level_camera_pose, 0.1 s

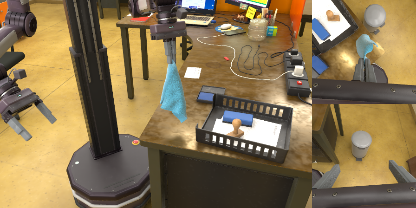R -367 492 667, 62 72 -32, -24 -21 -95, 110. L 37 379 872, 8 96 -26, -90 -4 -44, 2. Camera 1403, -2 54 84, 100 4 0
R408623417562572468476479405110 L509595468508596474410496456002

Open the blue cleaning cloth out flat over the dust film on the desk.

L509595468508596474410496456000
